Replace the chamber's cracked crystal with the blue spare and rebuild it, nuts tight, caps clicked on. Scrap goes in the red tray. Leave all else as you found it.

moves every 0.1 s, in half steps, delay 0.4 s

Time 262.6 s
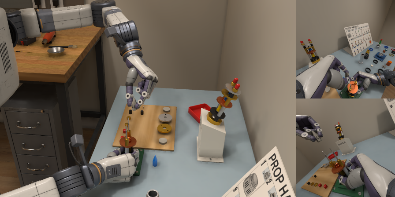C530 R483653437515536592599488488007t522531624i517563625m506543572r490540564l479539558e380638355 L491614447475582448412502547002t515466624i516442626m507455563r490457556l478458551e455582563

L585524575500482500500
L586530577500482500500
L585534575501482502500
L583538575500480500500t501490497i501510497e496514509
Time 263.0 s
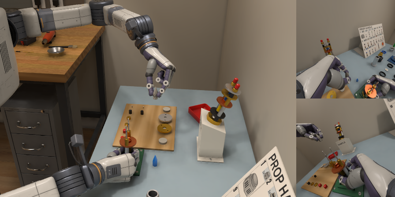C530 R483653437515536592599488488007t522531624i517563625m506543572r490540564l479539558e380638355 L508615462482582445406503535002t516466624i516442626m507455563r490457556l478458551e452584569

L583544575500480500500t500494498i500507498
L580552574500482500500t499495498i500506498m500500502r500501502l501501501
L577558568500484500500l501501502
L572566562502484499500t500494498m500500503r500501503
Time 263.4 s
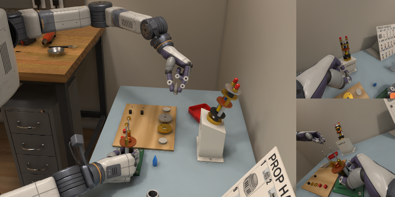C530 R483653437515536592599488488007t522531624i517563625m506543572r490540564l479539558e380638354 L522619476487582443403502525002t517466625i516442626m507455563r490457556l478458551e450587572

L567572556502484499500t501492498i501507498m500500501r500501501
L555574546500488500500t501491498i501509498
L542574535500490500500t501490497i502510497m500500498r500499498l500500499
L527566522t501490497i502512496e503524485
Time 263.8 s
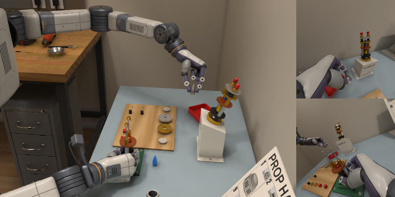C530 R483653437515536592599488488007t522531624i517563625m506543572r490540564l479539558e380638355 L539630492495581442401502512003t516467624i516442626m507455565r490458557l479459552e451594571

L517556512i502510496l500499499e501516488
L509538504500498500500t500492498i501508497e503512492
L505526502t500494498i500505498e498514496
L504514498m500500502r500501501l500501501
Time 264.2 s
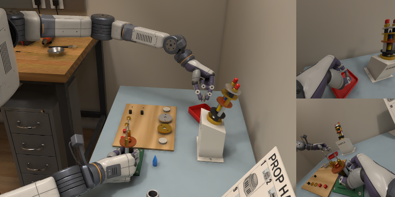C530 R483653437515536592599488488007t522531624i517563625m506543572r490540564l479539558e380638355 L549644501500582442400503504002t516466624i516442626m507455565r490458557l479459552e452601567

Lr500501502l500501502
hold
hold
L501508497
